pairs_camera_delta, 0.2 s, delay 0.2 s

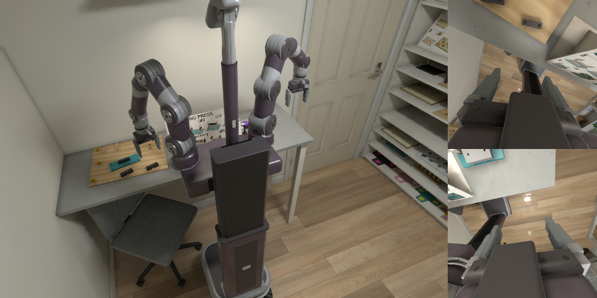R 386 -252 1448, 5 76 65, 94 -25 22, 94. L -375 7 1367, 5 76 65, 83 -40 40, 90. Base. Camera 1094, -5 -76 -65

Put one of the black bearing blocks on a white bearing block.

R: position x=+0 y=+0 z=+0 | L: position x=-3 y=+0 z=+9 | base forward=+0 left=+0 turn_left=+0.0
